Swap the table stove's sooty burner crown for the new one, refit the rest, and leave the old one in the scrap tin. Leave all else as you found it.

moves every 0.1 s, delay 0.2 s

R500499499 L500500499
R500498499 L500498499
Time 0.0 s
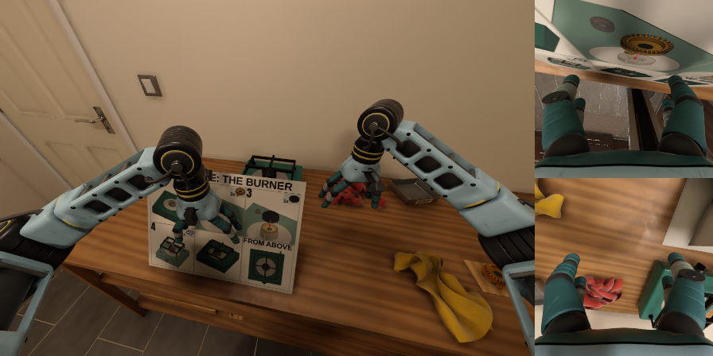C540 R554589335499600499400500501112t519434631i519566631m481566631r481434631e602565285 L464593312500600501600500499112t519566631i519434631m481434631r481566631e399569287 E501539

R500493499e499493501 L500493499e500493500
R500486499e499486501 L500485499e500486500
R500477499e499477501 L500477499e500478500
R500470498e499472501 L500470498e501472501
R500464498e498469502 L500465498e501469502
R500467499e498470502 L499467499e501470501
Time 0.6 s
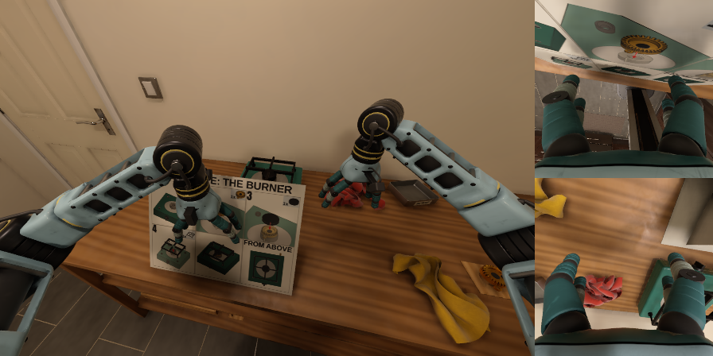C540 R554588335499600499400500501112t519434631i519566631m481566631r481434631e602565285 L464593312500600500600500499112t519566631i519434631m481434631r481566631e399569287 E501539

R499467499e498470502 L499468499e501471501
R499471499e499472501 L500471499e501472500
R499470499e499471501 L500470499e501471501
R500473499e499473500 L500473499e500473500
R500472499e499472500 L500472499e500472500
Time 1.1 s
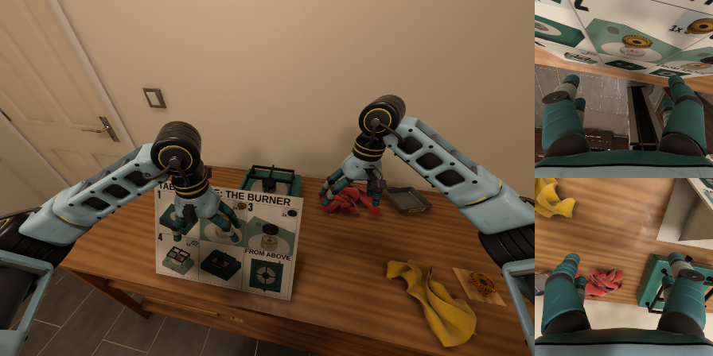C540 R554587335499600499400499501112t519434631i519566631m481566631r481434631e602563285 L464591312500600500600500499112t519566631i519434631m481434631r481566631e400568287 E501539

R500471499e499471500 L500471499e500471500
R500469498e499469501 L500469499e500470500
R500469498e499470501 L500469498e500470500
R500469498e499470501 L500470498e500470500
R500473499e500471500 L500473498e500472500
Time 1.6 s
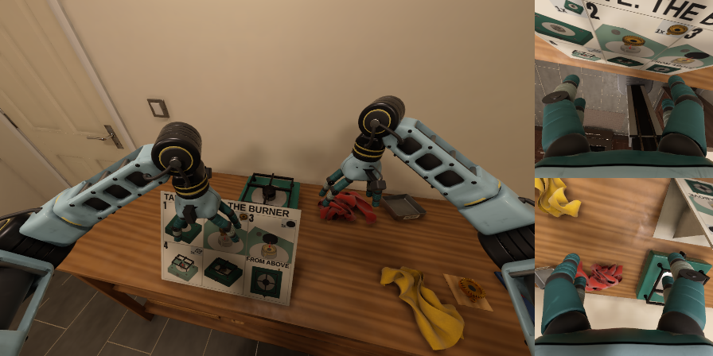C540 R554587335500600499400500501112t519434631i519566631m481566631r481434631e602563285 L464591312500600500600500499112t519566631i519434631m481434631r481566631e400568287 E501539

R500478499e500475500 L500478499e499475499
R500486499e500482500
Re500490500
hold
L499498499
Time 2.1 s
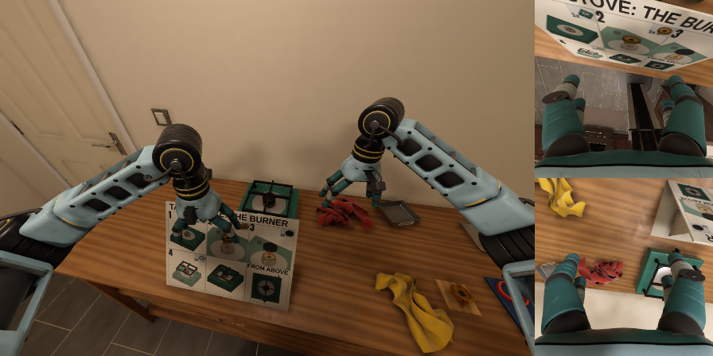C540 R554588335499600499400499501112t519434631i519566631m481566631r481434631e602564285 L465592312500600500600500499112t519566631i519434631m481434631r481566631e399569287 E501539

hold
hold
hold
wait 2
B501499502
B503498504
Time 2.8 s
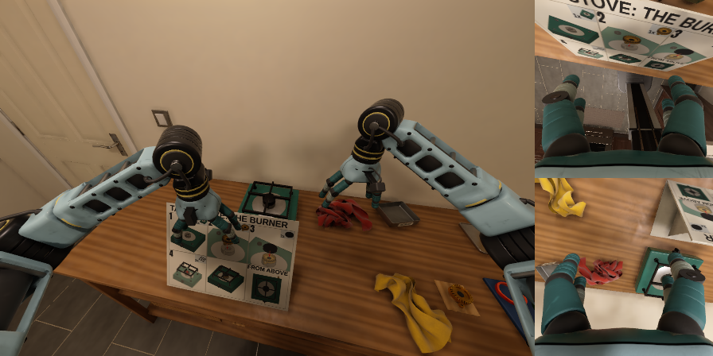C540 R554588335499600499400500501112t519434631i519566631m481566631r481434631e602564285 L464593312500600500600500499112t519566631i519434631m481434631r481566631e399569287 E501539

B505496505
B505496506
B506495507
B507495508
B508494509
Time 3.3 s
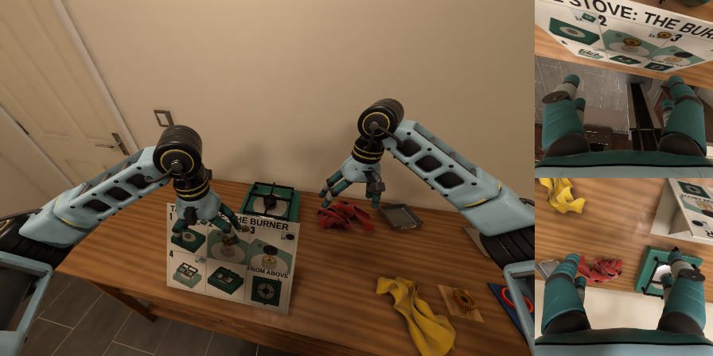C540 R554588335499600499400499501112t519434631i519566631m481566631r481434631e602564284 L464593312500600500600500499112t519566631i519434631m481434631r481566631e399569287 E501539

B508493510
B508493510
B508493510
B508494510
B508494510
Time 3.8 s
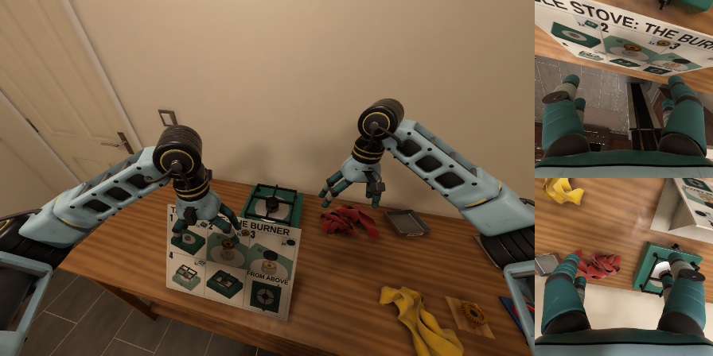C540 R554588335499600499400499501112t519434631i519566631m481566631r481434631e602564284 L464593312500600500600500499112t519566631i519434631m481434631r481566631e399569287 E501539

B508494509
B507495507
B505496506
B504497505
B503497504
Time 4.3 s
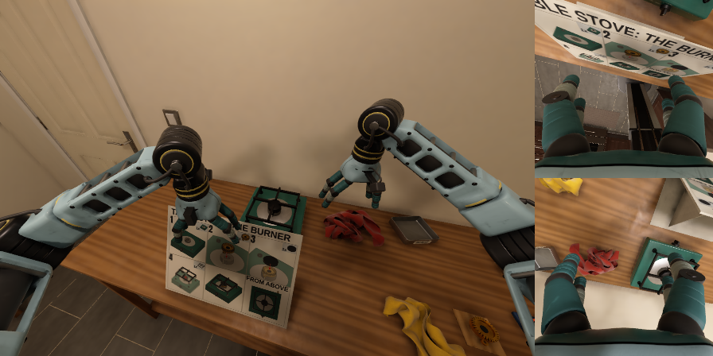C540 R554588335499600499400499501112t519434631i519566631m481566631r481434631e602564284 L464593312500600500600500499112t519566631i519434631m481434631r481566631e399569286 E501539

R499499498 B502498503
hold
hold
hold
hold
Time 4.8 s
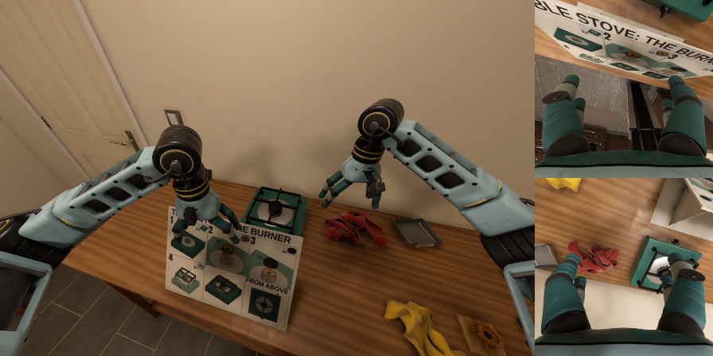C540 R554588335500600499400500501112t519434631i519566631m481566631r481434631e602564285 L464593312500600500600500499112t519566631i519434631m481434631r481566631e399569287 E501539

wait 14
E497503
E480519
E456542
E438559
E440557
hold
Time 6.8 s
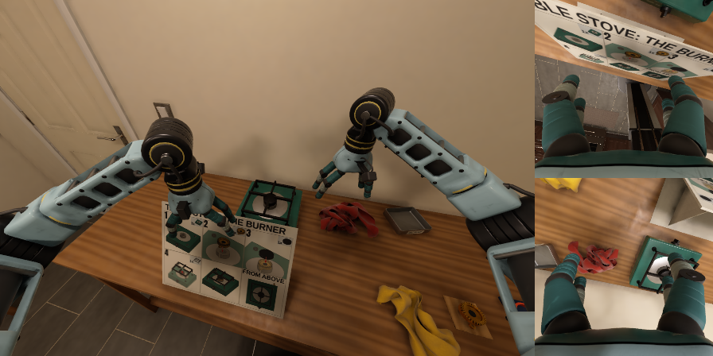C543 R547587339500600499400500495112t519434631i519566631m481566631r481434631e598563292 L459591310500600501600500505112t519566631i519434631m481434631r481566631e396568281 E497543

hold
hold
hold
hold
hold
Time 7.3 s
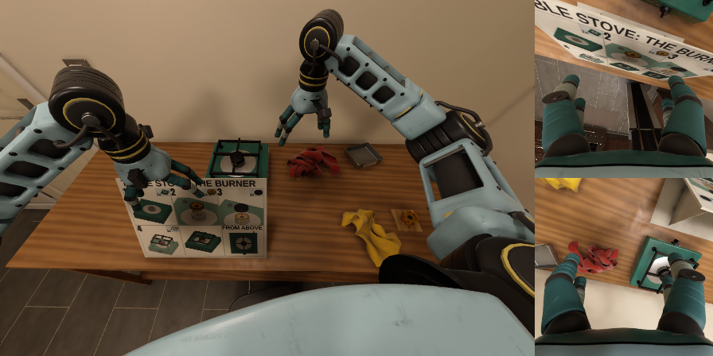C555 R524583349500600499403499474112t519434631i519566631m481566631r481434631e583559313 L443588302500600501597500526112t519566631i519434631m481434631r481566631e387564261 E485554

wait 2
R498499499 B499499500
R496499500 B498497500
R494499501 B497495500
R492500501 B496493500
R489500502 B494491500
R487500503 B493490500
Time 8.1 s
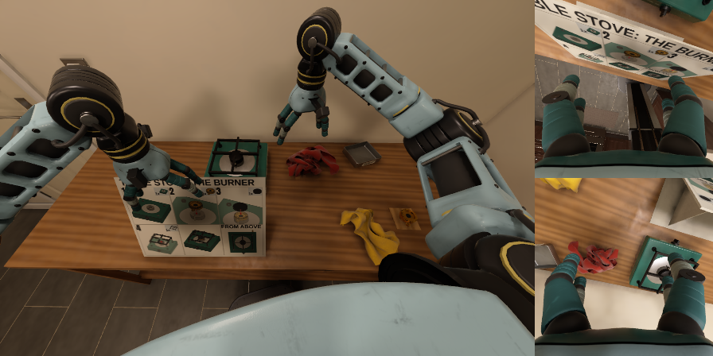C555 R522583349500600499403500474112t519434631i519566631m481566631r481434631e582559314 L443588302500600501597499526112t519566631i519434631m481434631r481566631e388564260 E485554

R485499503 B493489500
R483499504 B493488500
R481500505 B492487500
R480500506 B491486500
R479499505 B491486500
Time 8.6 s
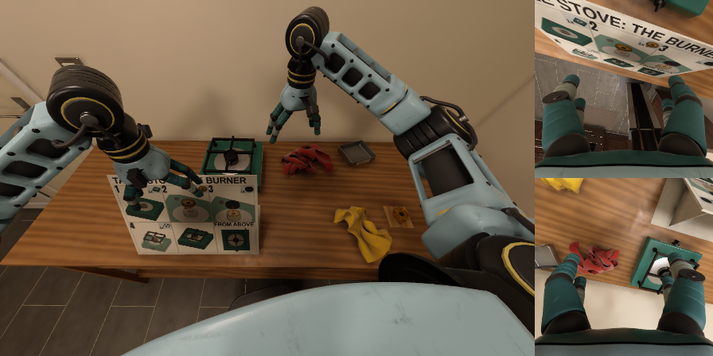C555 R517583351500600499403500474112t519434631i519566631m481566631r481434631e577558316 L443588302500600501597500526112t519566631i519434631m481434631r481566631e387564261 E485554

R479499504 B491486500
R479499505 B491487500
R479500505 B492487500
R480499505 B492487500
R481500505 B493488500
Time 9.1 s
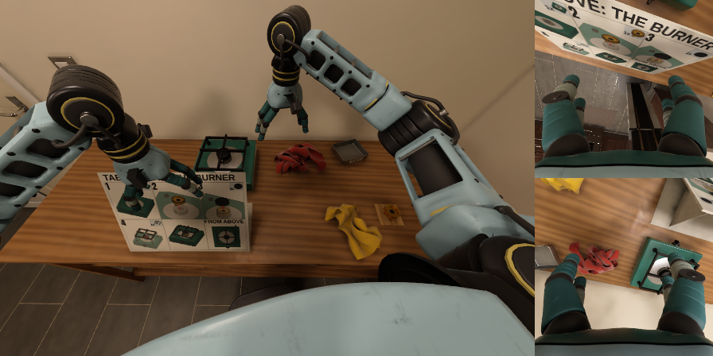C555 R509583353500600499403500474112t519434631i519566631m481566631r481434631e569557318 L443588302500600501597500526112t519566631i519434631m481434631r481566631e387564261 E485554

R484500504 B493490500
R486499503 B494491499
R487499502 B495492500
R490499501 B497494500
R493500501 B498496500
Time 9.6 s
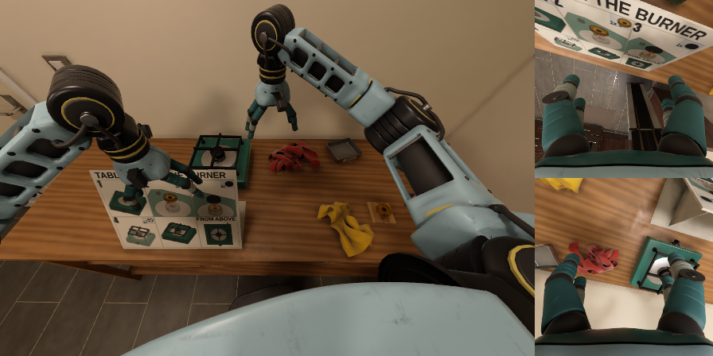C555 R501583356500600499403500474112t519434631i519566631m481566631r481434631e562556319 L443588302500600501597500526112t519566631i519434631m481434631r481566631e388564260 E485554

R495500501
R499500500
R502499498 B499500501
R504499498 B499500503
R506499498500501500500 B500500504
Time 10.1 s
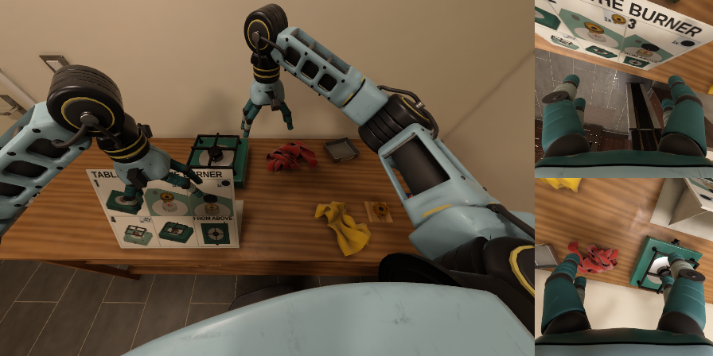C555 R499583356500600499403500474112t519434631i519566631m481566631r481434631e559555319 L443588302500600501597500526112t519566631i519434631m481434631r481566631e387564261 E485554

R508499498 B500500506
R509500500500502500500 B500500507
R510500499500502500500 B500500509
R512499499500503500500 B500500510
R514499498500503500500 B500500511
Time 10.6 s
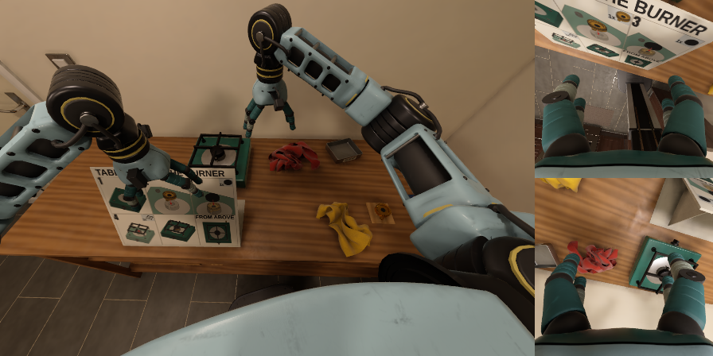C555 R501583356500600499403500476112t519434631i519566631m481566631r481434631e562556319 L443588302500600501597500526112t519566631i519434631m481434631r481566631e387564260 E485554

R517499498500503500500 B500500512
R518499498500504500500 B500500514
R520500498500504500500 B500500515
R521500498500504500500 B500500516
R522500498500504500500 B500500517
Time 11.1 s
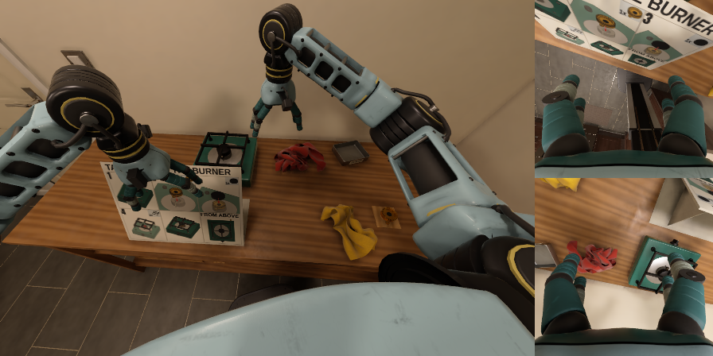C555 R506583356500600499402499479112t519434631i519566631m481566631r481434631e566556319 L443588302500600501597500526112t519566631i519434631m481434631r481566631e387564261 E485554

R523499497500505500500 B500500518
R525499497500505500500 B500500519
R526499496500506500500 B500500520
R527500496500506500500 B500500521
R528500495500506500500 B500500522
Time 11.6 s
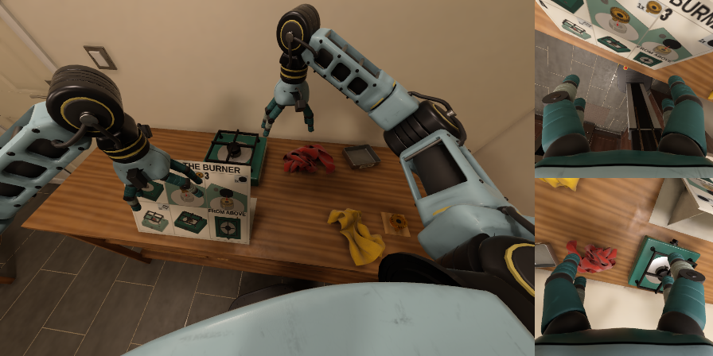C555 R515583356499600500401499485112t519434631i519566631m481566631r481434631e574557317 L443588302500600501597499526112t519566631i519434631m481434631r481566631e387564260 E485554

R529500494499506499500 B500500523
R530499494499506499500 B500500524
R530499493500506499500 B500500524
R531499493500507500500 B500500524
R532499492500507500500 B500500525
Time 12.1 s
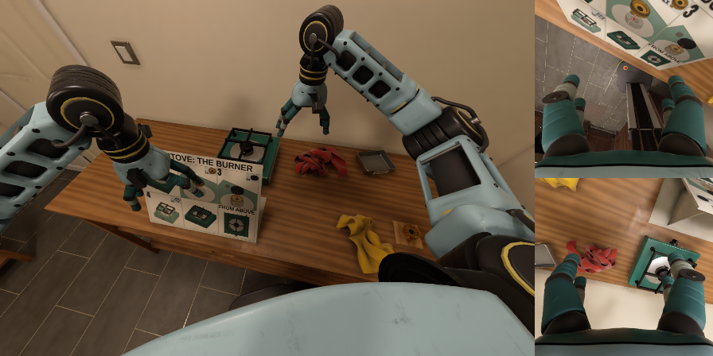C555 R527583354499600499400499494112t519434631i519566631m481566631r481434631e584558313 L443588302500600501597499526112t519566631i519434631m481434631r481566631e387564260 E485554

R532499491499507500500 B500500525
R532499490499507500500 B500500526
R532500490500507500500 B500500526
R532500489500507500500 B500500526
R532499489500507500500 B500500526
